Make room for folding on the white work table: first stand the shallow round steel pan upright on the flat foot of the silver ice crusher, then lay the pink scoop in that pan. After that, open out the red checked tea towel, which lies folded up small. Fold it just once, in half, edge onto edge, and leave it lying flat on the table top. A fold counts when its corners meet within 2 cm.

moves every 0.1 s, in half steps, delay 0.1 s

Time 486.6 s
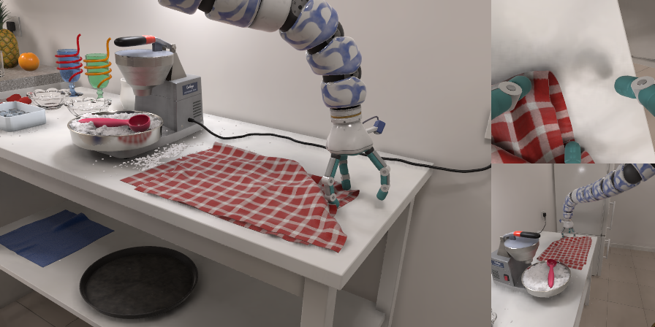C521 R559596460519598492507490401090t500447647i546526647m454526647e486501449

hold
hold
hold
Rm500498501
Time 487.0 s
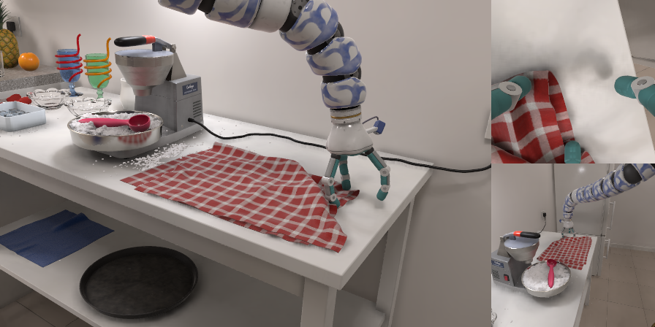C521 R559596460519598492507491401089t500447647i546526647m456525646e486501449

hold
Rm499498501
Rm499499501
hold
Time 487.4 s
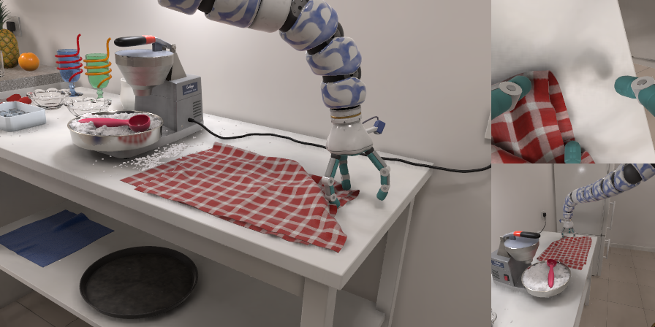C521 R559596461519598492507491401089t500447647i546526647m455525646e486501449

hold
Rm498499501
hold
hold
